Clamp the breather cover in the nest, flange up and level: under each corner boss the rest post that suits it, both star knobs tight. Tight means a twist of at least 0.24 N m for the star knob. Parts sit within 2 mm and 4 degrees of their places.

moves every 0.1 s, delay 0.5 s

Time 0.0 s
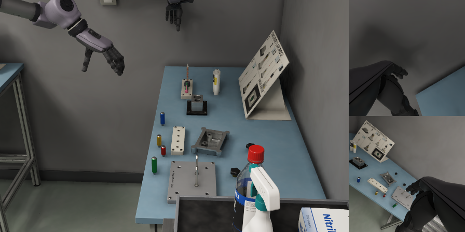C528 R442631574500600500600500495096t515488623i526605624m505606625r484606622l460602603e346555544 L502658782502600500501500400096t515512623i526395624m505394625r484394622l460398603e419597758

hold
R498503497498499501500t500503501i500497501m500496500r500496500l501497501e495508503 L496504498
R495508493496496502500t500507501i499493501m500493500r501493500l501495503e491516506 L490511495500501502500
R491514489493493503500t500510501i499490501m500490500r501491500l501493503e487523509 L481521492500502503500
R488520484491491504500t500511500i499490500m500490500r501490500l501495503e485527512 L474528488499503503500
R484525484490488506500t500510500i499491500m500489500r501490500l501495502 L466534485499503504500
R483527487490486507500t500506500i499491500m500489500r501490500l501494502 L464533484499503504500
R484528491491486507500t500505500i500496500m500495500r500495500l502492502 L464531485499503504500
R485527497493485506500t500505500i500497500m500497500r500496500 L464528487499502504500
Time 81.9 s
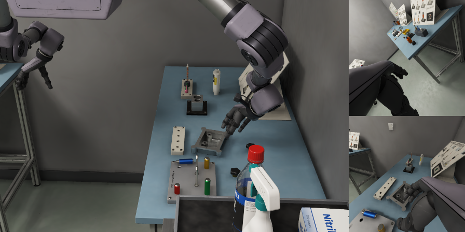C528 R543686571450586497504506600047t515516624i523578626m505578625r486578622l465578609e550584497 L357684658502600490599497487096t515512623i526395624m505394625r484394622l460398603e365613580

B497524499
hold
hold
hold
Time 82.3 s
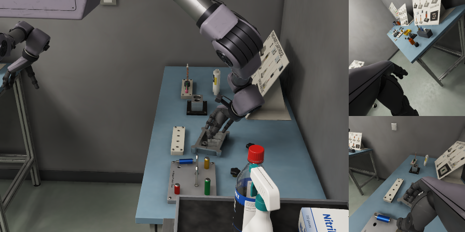C528 R524686570450586497505506600047t515516624i523578626m505578625r486578622l465578609e532584496 L338684659502600490599497486096t515512623i526395624m505394625r484394622l460398603e347613581

hold
hold
hold
R501508500
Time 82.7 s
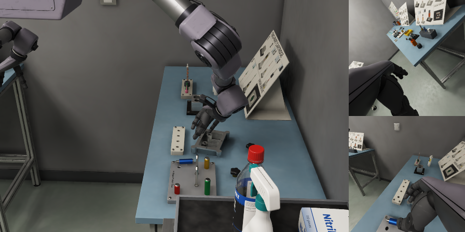C528 R518686570450586497505506600047t515516624i523578626m505578625r486578622l465578609e525584496 L332684659502600490599497486096t515512623i526395624m505394625r484394622l460398603e341613581

R501515499
R499517499
R500514499
R500509500
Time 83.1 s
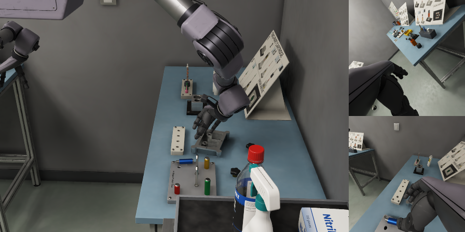C528 R518686570450586497505506600047t515516624i523578626m505578625r486578622l465578609e526584496 L332684659502600490599497486096t515512623i526395624m505394625r484394622l460398603e341613581

hold
hold
hold
hold
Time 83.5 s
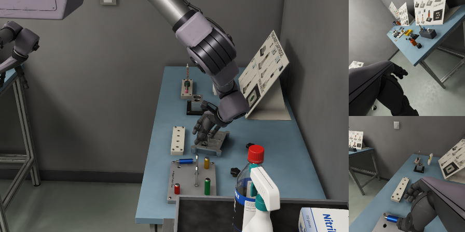C528 R518693569449586497505506600047t515516624i523578626m505578625r486578622l465578609e521590498 L332684659502600490599497486096t515512623i526395624m505394625r484394622l460398603e341613581

hold
R502500500
hold
hold
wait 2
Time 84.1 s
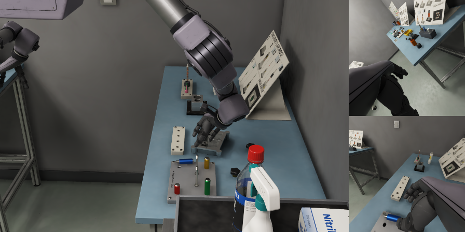C528 R518694570450586497505506600047t515516624i523578626m505578625r486578622l465578609e520591498 L332684659502600490599497486096t515512623i526395624m505394625r484394622l460398603e341613581

Rt500497501i500504501m500496498r500499499
Rt500489502i501513502m500480487r501486494l501494500
Rt500480500i502520500m500472472r502467476l505475492
Rt500477498i502520498m500474459r502465457l508460471
Ri501513497m500487466r501480456l506469456
Rm500496480r500495475l502489464
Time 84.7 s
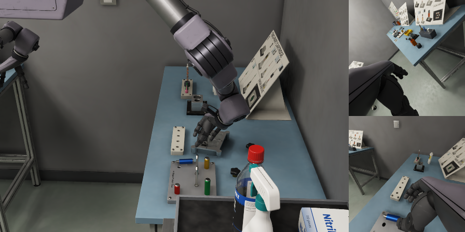C528 R519694570450586497505506600047t515516624i523578626m505577625r486578622l465578609e520591498 L332684659502600490599497486096t515512623i526395624m505394625r484394622l460398603e341613581

Rm500499492r500499491l500499483
Ri500501500r500501495l500500495
Rr500501496l500500496
R500498500t500501500i499494501
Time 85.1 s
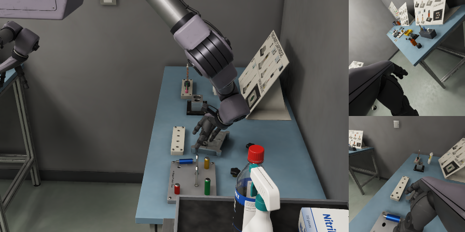C528 R519694570450586497505506600068t515490624i526603625m505544582r489539578l473537580e520591498 L332684659502600490599497486096t515512623i526395624m505394625r484394622l460398603e341613581

R500489500t500504501i499490501
R502480501t500507501i499489500
R511475510t500509501i499490500
R519476518t500511500i499491500
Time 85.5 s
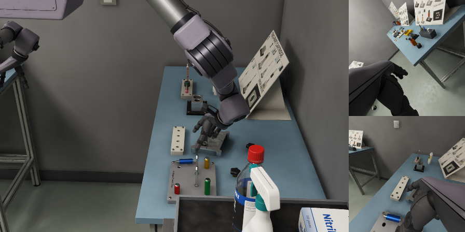C528 R519694570450586497505506600071t515488623i526605624m505543574r489540568l473537562e520591498 L332684659502600490599497486096t515512623i526395624m505394625r484394622l460398603e341613581

R519490518500501499500t500511500i499490500
R511507510t500511500i499490500
R491520493500500500500t500510500i499495500
R477527480t500510500i499495500
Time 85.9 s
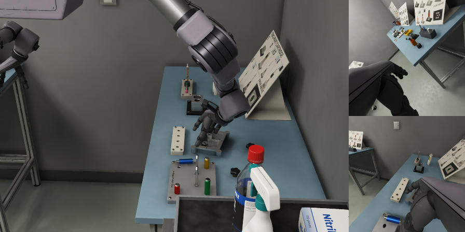C528 R521686571450586497505506600056t515496624i525591625m505543574r489540566l473537559e526584497 L332684659502599490599497486096t515512623i526395624m505394625r484394622l460398603e341613581

R480537480t500503500i499495500m500500499r500500499
R491541491t500498500i500499500m500501500r500500499
R497534499t500499500i500499500m500501500r500499500
R499522500i500499500m500500501r500500501
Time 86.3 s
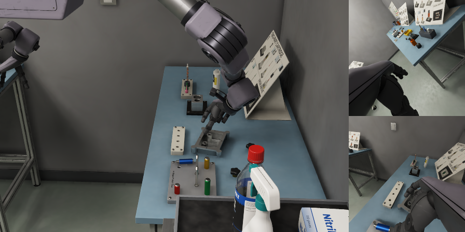C528 R525686576451587497505506600039t515508624i524580626m505543574r489540566l473537559e526587500 L332684659502600490599497486096t515512623i526395624m505394625r484394622l460398603e341613581

R501511499t500508500i499492499m500499499r500500499l500500499
Rt500501500i500501500m500499500r500501500l500501500
R500500500t500502500i500501500
Ri500504501r500500501l500500501
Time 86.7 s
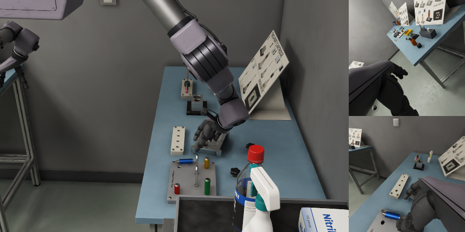C528 R518702570450587498505506600033t515512624i523577626m505544574r489540566l473537559e515599503 L332684659502600490599497486096t515512623i526395624m505394625r484394622l460398603e341613581

R499501500t500502500i500498500
R497506500t500505500i499495500
R494511500500499500500t500505500i499494500
R491516501t500505500i499495500
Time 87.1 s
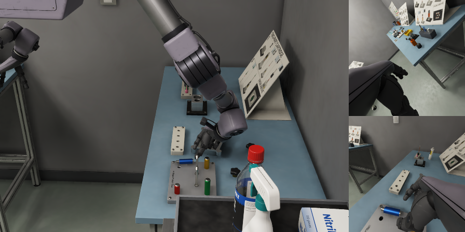C528 R518706569450587497505506600028t515516625i523574625m505543574r489540566l473538559e513601506 L332684659502600490599497486096t515512623i526395624m505394625r484394622l460398603e341613581

R489518501t500505500i499494500
R491515500t500504500i499494500
R494511499t500505500i499494500
R497506500t500505500i499494500
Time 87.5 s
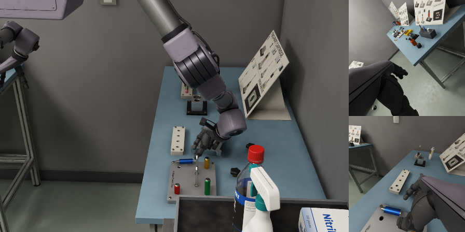C528 R517708569450587497505506600024t515519625i523572626m505543574r489540566l473538560e511603507 L332684659502600490599497486096t515512623i526395624m505394625r484394622l460398603e341613581

Rt500505500i499494500
Rt500505500i499494500
R500500500t500505500i500493500
Rt500502499i500497499
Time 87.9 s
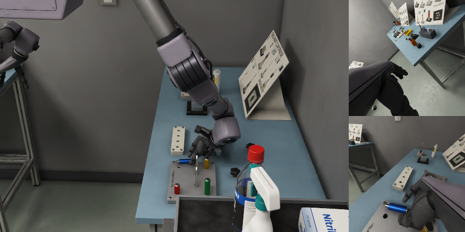C528 R513715569450587497504506600013t515525625i522564626m505543574r489540566l473538560e507607512 L332684659502600490599497486096t515512623i526395624m505394625r484394622l460398603e341613581

Rt500509497i499490496m500500499r500500498l500500499
Rt502517495i499484493m500500497r500500497l500500497
Rt501513497i499489496r500500497
Rt502510498i500491497m500500497r500500497l500500497
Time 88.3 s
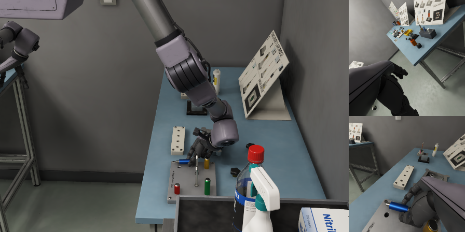C528 R513716569450587497504506600007t515529625i521558627m505543574r489540566l473538560e507607512 L332684659502600490599497486096t515512623i526395624m505394625r484394622l460398603e341613581

R500499500m500500497r500500497
R500490500i499491496m500500497r500500497l500500498
R501478500m500500497r500500497l500500498
R501464499
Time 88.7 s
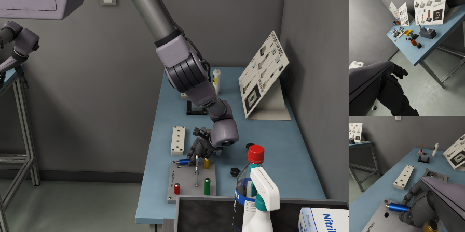C528 R513716569450587497504506600005t514530624i521557626m505543572r489540564l473538558e507607512 L332684659502600490599497486096t515512623i526395624m505394625r484394622l460398603e341613581

R501456501500500498500t502510497i499490496m500500497r500501497l500501498
R503460504500500493500m500500497l500501498
R504467508501501487500t503512496i499488495l500501498
R505479511502502484500t503514496i499486495m500501498r500501499
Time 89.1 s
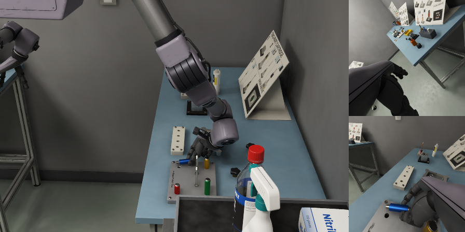C528 R513712570451587497504506600005t514530624i521557626m505543568r489540560l473538555e509604507 L332684659502600490599497486096t515512623i526395624m505394625r484394622l460398603e341613581

R505490511502502482500t504516495i499484493l500501499
R504497510501502481500t504518494i499482492m500501499r500501499
R503499508501502481500t504520493i498480491m500501499r500501499l500501499
R502499506501502481500t504520494
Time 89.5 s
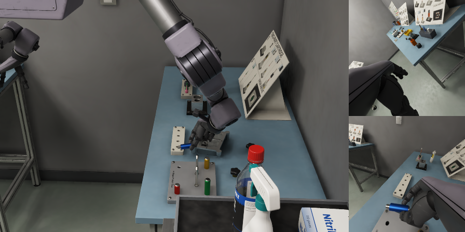C528 R515694571461592497505506600005t514530624i521557625m505543565r488541557l473539552e515593493 L332684659502599490599497486096t515512623i526395624m505394625r484394622l460398603e341613581

R500500504501502481500
R498502502501502480500t505519494
R497503501501502480500
R495504500500502481500
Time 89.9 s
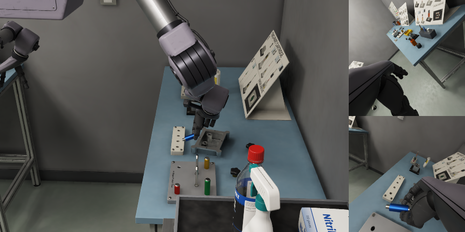C528 R518691575483599499509503600005t514531624i521557625m505544563r488542556l472540551e505596487 L332684659502600490599497486096t515512623i526395624m505394625r484394622l460398603e341613581

R493505498500502481500
R491505497501501482500
R490506496500501482500
R489507494500501482500t506515496i499485494
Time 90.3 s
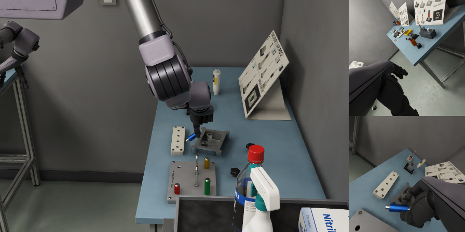C528 R519691576512599500512498599005t513531624i521557625m505545563r488543555l472540551e490603485 L332684659502600490599497486096t515512623i526395624m505394625r484394622l460398603e341613581

R488507493501501482500t505508498i499491497
R486507492501501482500t505510498i499489496
R485508491501501482500t503513496i499486494
R483510489501501481500t502515495i498484493
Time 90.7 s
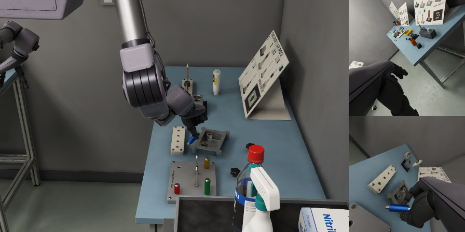C528 R517693575539592500513494599005t513531624i521557625m505545563r488543555l472540551e479606486 L332684659502600490599497486096t515512623i526395624m505394625r484394622l460398603e341613581

R482511487501501481500t502517495i498483493
R480511486500501482500t503519494i498481492
R481511487500501483500t504520493i499481491
R486512491500501488500i498480491
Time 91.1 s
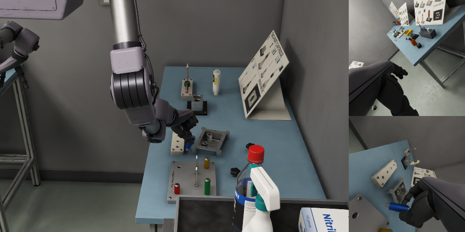C528 R511696571565576499513489599006t516530624i521557626m505545563r488543555l472540551e471608487 L332684659502600490599497486096t515512623i526395624m505394625r484394622l460398603e341613581

R492514495500500494500
R497510498500500498500
hold
Rt504518494i498482492
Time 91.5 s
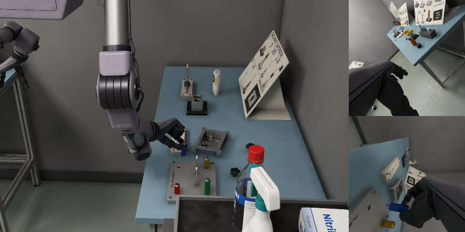C528 R503700565584555499512485598005t515531624i521557626m505545563r488543555l472540551e462612493 L332684659502600490599497486096t515512623i526395624m505394625r484394622l460398603e341613581

Rt504512497i499488495
Rt503508498i499491497
R501502500
R501504500500500501500t502509498
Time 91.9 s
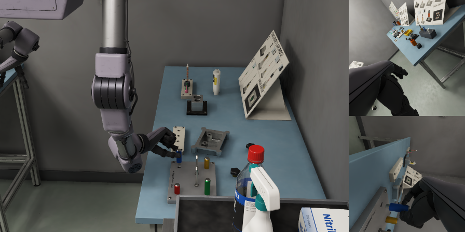C528 R501703564587550499511483598005t515531624i521557626m505545563r488543555l472540551e461614498 L332684659502600490599497486096t515512623i526395624m505394625r484394622l460398603e341613581

R501505500i499490496
R500506500500500501500
R500506501
R500505501
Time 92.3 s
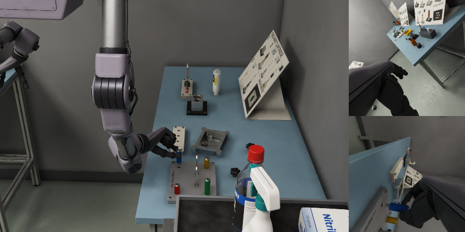C528 R501704564587550499511484598006t516530624i521557626m505545563r488543555l472540551e461614498 L332684659502600490599497486096t515512623i526395624m505394625r484394622l460398603e341613581

R500505500
R500506500
R500506500
R500505500
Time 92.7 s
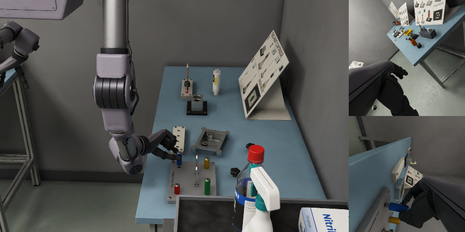C528 R501706564586551499511484598006t516529624i521557626m505545563r488543555l472540551e462615500 L332684659502600490599497486096t515512623i526395624m505394625r484394622l460398603e341613581

hold
R500502499500501501500t503511497
R500500499500500500500t504514496i499487495
hold
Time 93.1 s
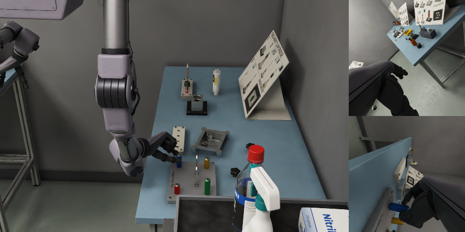C528 R502709564586551499511484598006t515529624i521557625m505545563r488543555l472540551e462616502 L332684659502600490599497486096t515512623i526395624m505394625r484394622l460398603e341613581

hold
Rt503513496
hold
hold
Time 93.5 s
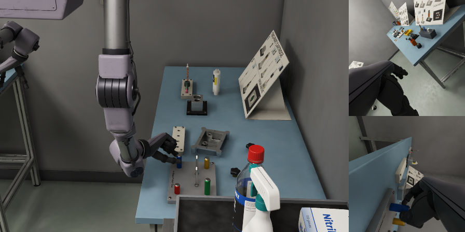C528 R502709564586551499512483598006t515530624i521557625m505545563r488543555l472540551e462616503 L332684659502600490599497486096t515512623i526395624m505394625r484394622l460398603e341613581

R500500500500500501500t501507498i499493497
Rt500501500i500499500
Rt500499500i500501500
hold
Rt501499500i500501500
hold
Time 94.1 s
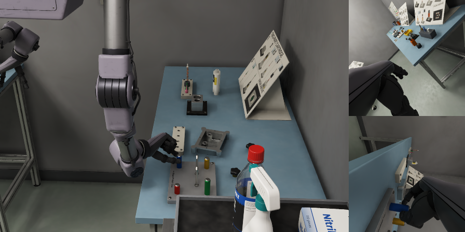C528 R502709564586551499511483598006t515530624i521557626m505545563r488543555l472540551e462616503 L332684659502600490599497486096t515512623i526395624m505394625r484394622l460398603e341613581

Rt500496500i500504500
Rt500493500i501510500m500499505r500498504l500499504
Rt500490500i501513500m500499506r500499505l501498505
Rt500489500i501513500m500500506r500500506l501498506
Rt500489500i501511500m500500506r500499506l500499504
Rt500489500i501511500m500499505l500500503
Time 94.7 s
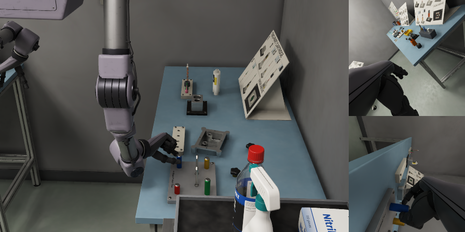C528 R502709564586551499511484598009t515528624i522560626m505545563r488543555l472540551e462616502 L332684659502600490599497486096t515512623i526395624m505394625r484394622l460398603e341613581

Rt500489500i501510500r500499503l500500502
Rt500489500i501511500m500500502
Rt500489500i501510500
Rt500489500i501511500
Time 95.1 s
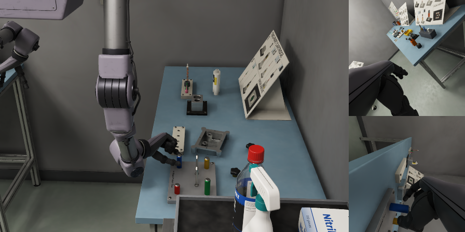C528 R502709564586551499511484598030t515514624i523576626m505544570r488541563l473538557e462616502 L332684659502600490599497486096t515512623i526395624m505394625r484394622l460398603e341613581

Rt500489499i501510500
Rt500491499i501510499
Ri501507499
hold
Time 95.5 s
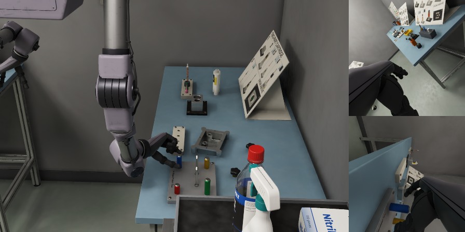C528 R502709564586551499511484598048t515502624i524588626m505543574r489540565l473538559e462616502 L332684659502600490599497486096t515512623i526395624m505394625r484394622l460398603e341613581

Rt500499500
hold
hold
hold
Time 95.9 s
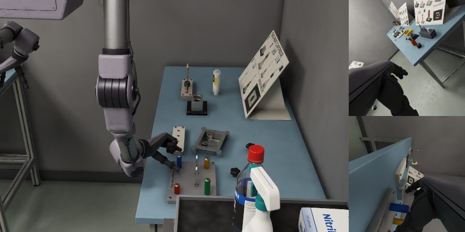C528 R502709564586551499511484598069t515489623i526603625m505544574r489540565l473538559e462616502 L332684659502600490599497486096t515512623i526395624m505394625r484394622l460398603e341613581

R501496499
R501486499
R500473500
R500460500500501500500
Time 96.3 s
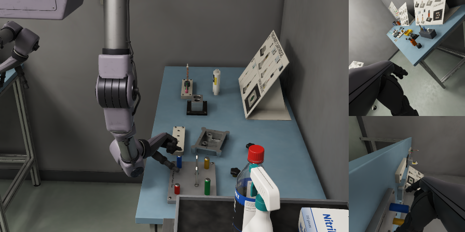C528 R502709564586551499511484598071t515487623i526603625m505544574r489540565l473538559e462616502 L332684659502600490599497486096t515512623i526395624m505394625r484394622l460398603e341613581

R506454500498502499500
R516455499495505497500
R525465499491509496500
R530480498488511496500
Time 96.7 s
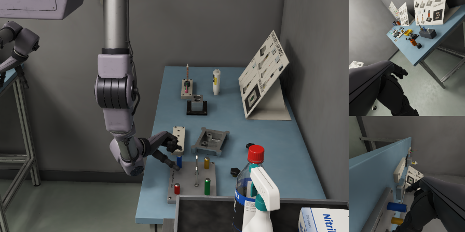C528 R502705564586552499511484598070t515488623i526603625m505544574r489540565l473538559e461613496 L332684659502600490599497486096t515512623i526395624m505394625r484394622l460398603e341613581

R531491497486511497500
R529497496485511498500
R526501496484511500500
R522503496484510503500
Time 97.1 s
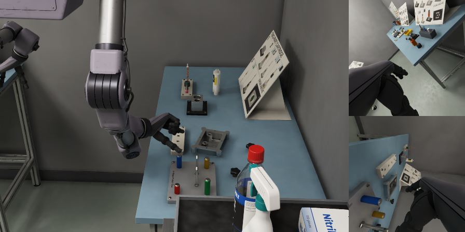C528 R508685563586549488519491598070t515488623i526603625m505544574r489540565l473538559e459607485 L332684659502599490599497486096t515512623i526395624m505394625r484394622l460398603e341613581

R518504495484508505500
R514505495484506506500
R511507496484505508500
R508508498484504510500
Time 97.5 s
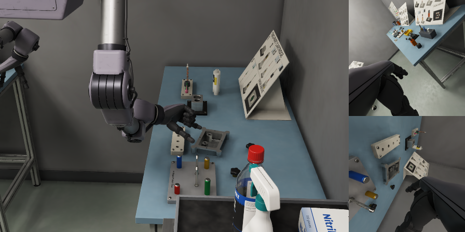C528 R520682561583542464534512593070t515488623i526603625m505544574r489540565l473538559e463611490 L332684659502600490599497486096t515512623i526395624m505394625r484394622l460398603e341613581

R505508499485502511500
R502508499486501513500
R500508500487500514500
R498508502488498513500
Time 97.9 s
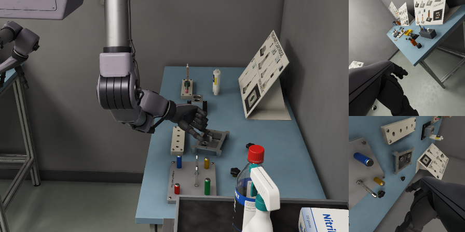C528 R527684558575539447540537584070t515488623i526603625m505544574r489540565l473538559e466613496 L332684659502600490599497486096t515512623i526395624m505394625r484394622l460398603e341613581

R497508504489497514500
R495508505490496515500
R494507505491495515500
R493507506492495515500
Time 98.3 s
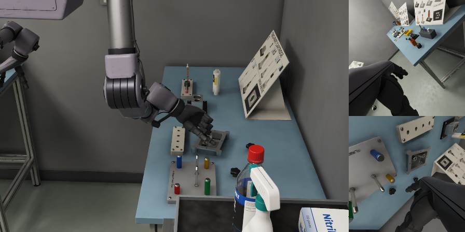C528 R528687557568540438534558574070t515488623i526603625m505544574r489540565l473538559e469616502 L332684659502600490599497486096t515512623i526395624m505394625r484394622l460398603e341613581

R492506507492494515500
R491505508493493516500
R490505509495492516500
R490504510496491516500
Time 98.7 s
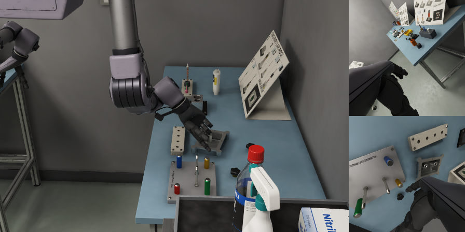C528 R525692559562544435512577563070t515488623i526603625m505544574r489540565l473538559e472617507 L332684659502600490599497486096t515512623i526395624m505394625r484394622l460398603e341613581

R489503511497491515500
R488503512497491515500
R488503512497490516500
R488502511498490516500
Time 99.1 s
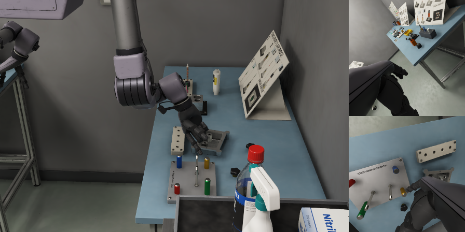C528 R522694561559550436490583555070t515488623i526603625m505544574r489540565l473538559e474618512 L332684659502600490599497486096t515512623i526395624m505394625r484394622l460398603e341613581

R488501512499490515500
R488501513500489515500
R488499514502489514500
R487498514503488514500
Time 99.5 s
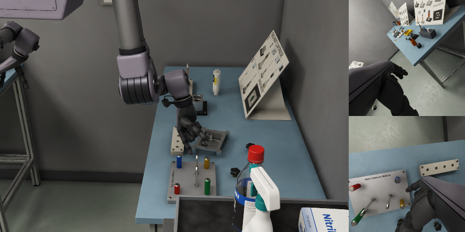C528 R516696567554561443459579546070t515488623i526603625m505544574r489540565l473538559e476619516 L332684659502600490599497486096t515512623i526395624m505394625r484394622l460398603e341613581

R486498513502488514500
R487498514502489514500
R487497515503489514500
R487497514504488513500
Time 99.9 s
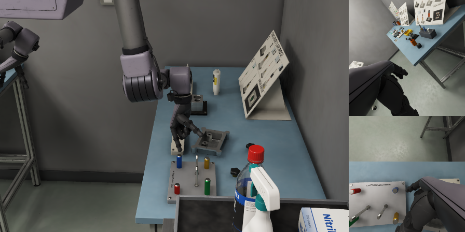C528 R510697573548573451436567537070t515488623i526603625m505544574r489540565l473538559e479619520 L332684659502600490599497486096t515512623i526395624m505394625r484394622l460398603e341613581

R486496514504488513500
R487494514505488513500
R487493514506488513500
R487492515506488513500
